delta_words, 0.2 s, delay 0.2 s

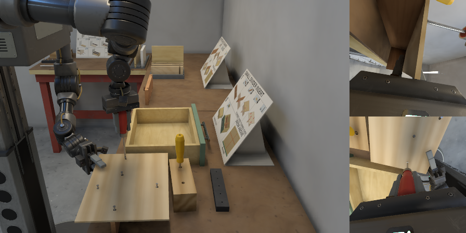R -177 456 886, -1 100 1, -87 -1 -48, 27. L -245 581 827, 67 0 -74, 0 -100 0, 22. Base. Camera 1469, 0 42 91, 100 0 0

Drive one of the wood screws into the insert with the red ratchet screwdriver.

R down 5 near 2 tipaway 1 ccw 59 close 27 L right 1 tipaway 0 B500500500
